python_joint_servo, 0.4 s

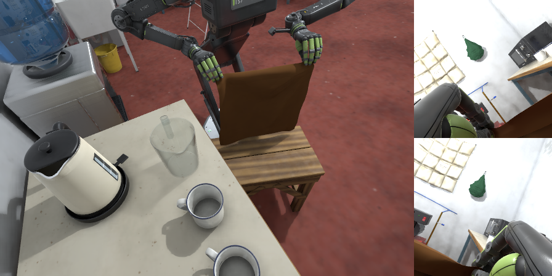R joints -67 49 -16 144 -103 -50 129, 238 -220 888, 76 17 -62, 64 -15 75, 0, tips 16 35 123, 21 47 125, 4 44 123, -13 47 121, -27 49 110. L joints 55 54 -118 141 -54 -80 102, 353 103 889, 69 -23 -69, -65 23 -73, 0, tips 15 -38 125, 22 -49 125, 7 -49 126, -12 -47 122, -28 -49 110. Torso joints 397. Camera 898 -523 1375, -62 20 -76, 43 90 -12
right.servo_j([-1.162, 0.850, -0.284, 2.505, -1.804, -0.872, 2.246])
right.gripper.move(0.000)
right.move_thumb(0.016, 0.035, 0.123)
right.move_index(0.021, 0.047, 0.125)
right.move_middle(0.004, 0.044, 0.123)
right.move_ring(-0.013, 0.047, 0.121)
right.move_little(-0.027, 0.049, 0.110)
left.servo_j([0.952, 0.940, -2.051, 2.469, -0.945, -1.402, 1.779])
left.gripper.move(0.000)
left.move_thumb(0.015, -0.038, 0.125)
left.move_index(0.022, -0.049, 0.125)
left.move_middle(0.007, -0.049, 0.126)
left.move_ring(-0.012, -0.047, 0.122)
left.move_little(-0.028, -0.049, 0.110)
torso.move(0.397)

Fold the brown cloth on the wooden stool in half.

right.servo_j([-0.971, 0.809, -0.396, 2.334, -1.788, -0.901, 2.288])
right.move_thumb(0.020, 0.069, 0.106)
right.move_index(0.018, 0.026, 0.114)
right.move_middle(0.005, 0.036, 0.119)
left.servo_j([0.909, 0.873, -2.049, 2.294, -0.966, -1.361, 1.877])
left.move_thumb(0.020, -0.079, 0.103)
left.move_index(0.018, -0.027, 0.114)
left.move_middle(0.005, -0.038, 0.119)
left.move_ring(-0.012, -0.048, 0.122)
